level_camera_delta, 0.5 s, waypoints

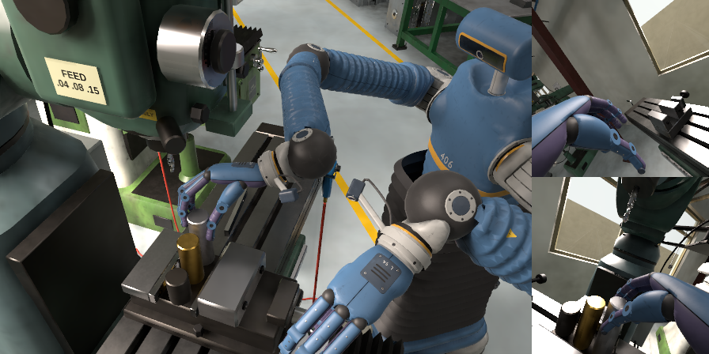R -112 562 530, -48 82 -32, -87 -39 31, 35, tips 16 22 146, 24 72 143, 6 72 143, -10 65 137. L 56 503 283, -45 88 -13, 54 38 75, 65, tips 15 -1 143, 23 -82 142, 6 -82 142, -10 -82 138. Camera 733, 0 64 77, 100 0 0

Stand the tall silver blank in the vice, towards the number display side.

R500501500500500500504t501498500i500503499m500502499r500502500 L500500499499500501499t500501500i500499500m500500501
